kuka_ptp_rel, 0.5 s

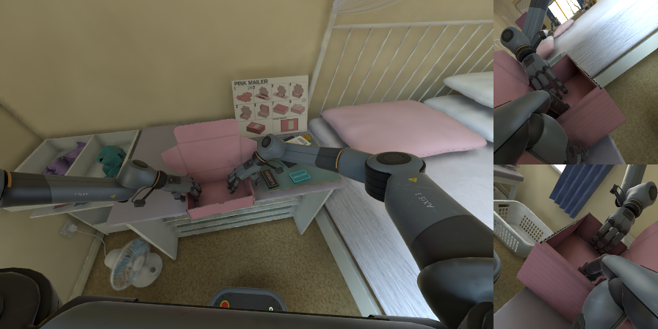R joints 70 32 -93 60 -44 54 86, 531 35 775, 0 5 -100, -36 93 4, 96, tips 17 -9 122, 29 106 123, 6 107 124, -18 107 121. L joints 72 87 -118 106 -10 27 65, 451 243 784, 3 -10 -99, -29 95 -11, 16, tips 17 -31 124, 25 -63 124, 6 -63 124, -14 -63 121. Torso joints 610. Base. Head 3 48. Camera 126 4 1364, 67 4 -74, 5 -100 0

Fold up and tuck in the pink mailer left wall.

R: PTP_REL {A1 -0.05, A2 0.03, A3 0.03, A4 -0.02, A5 0.02, A6 0.03, A7 -0.08}
R: GRIP(83.9)
L: PTP_REL {A1 0.07, A2 -0.05, A3 -0.04, A4 0.01, A5 -0.06, A6 -0.05, A7 0.11}
L: GRIP(0.0)
L: SET_thumb({thumb_x 5.1, thumb_y -34.3, thumb_z -18.3})
L: SET_index({index_x -2.2, index_y 19.1, index_z -8.7})
L: SET_middle({middle_x 0.0, middle_y 13.4, middle_z -4.9})
L: SET_ring({ring_x 0.0, ring_y 6.7, ring_z -1.8})
